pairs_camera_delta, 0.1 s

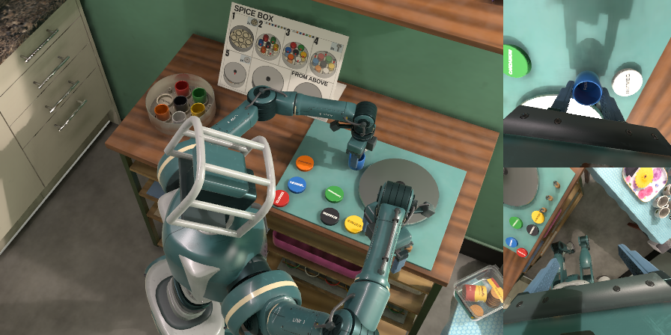R 298 183 1348, 4 58 81, 43 72 -54, 110. L 335 -31 1851, 4 58 81, 50 -72 49, 48. Base. Camera 2348, -4 -58 -81

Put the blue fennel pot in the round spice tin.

L: position x=+0 y=-6 z=-9 rotation rx=+0.0 ry=+0.0 rz=+0.0 grip=-9
